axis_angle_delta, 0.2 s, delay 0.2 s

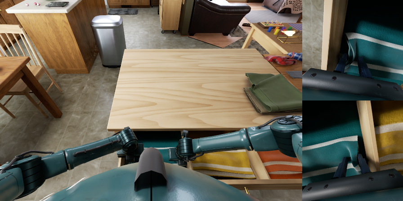R 373 -132 701, 18 0 -98, 1 -100 0, 33. L 372 88 710, 3 0 -100, 1 -100 0, 33. Base. Head 0 48. Camera 108 0 1421, 67 0 -74, 0 -100 0

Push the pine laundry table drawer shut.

right position: 0.0 -0.1 0.5
left position: -0.1 0.0 0.5
base: 0.0 0.0 0.0
head: 0.1 0.0
